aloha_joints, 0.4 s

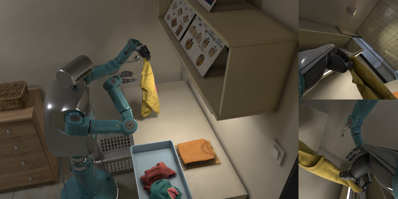R joints 83 5 -54 125 32 -77 -34, 444 115 420, 94 26 -24, -27 96 0, 48, tips 15 16 125, 21 79 126, 4 79 126. L joints 82 39 -26 88 114 -58 -28, 551 142 526, 31 -77 -55, -20 52 -83, 0, tips 21 -49 121, 21 -59 126, 5 -46 121. Torso joints 280. Base. Camera 325 -1419 1378, 11 79 -60, 99 -17 -3
[1.438, 0.678, -0.446, 1.532, 1.991, -1.011, -0.484, 0.00, 0.021, -0.049, 0.121, 0.021, -0.059, 0.126, 0.005, -0.046, 0.121, 1.451, 0.093, -0.950, 2.186, 0.556, -1.337, -0.585, 0.50, 0.015, 0.016, 0.125, 0.021, 0.079, 0.126, 0.004, 0.079, 0.126, 0.280, 0.000, 0.000, 0.000]

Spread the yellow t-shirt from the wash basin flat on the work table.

[1.439, 0.678, -0.446, 1.532, 1.991, -1.011, -0.483, 0.00, 0.020, -0.076, 0.104, 0.019, -0.030, 0.112, 0.005, -0.042, 0.119, 1.436, 0.102, -0.959, 2.113, 0.556, -1.259, -0.629, 0.47, 0.015, 0.019, 0.124, 0.021, 0.076, 0.125, 0.004, 0.078, 0.126, 0.280, 0.000, 0.000, 0.000]
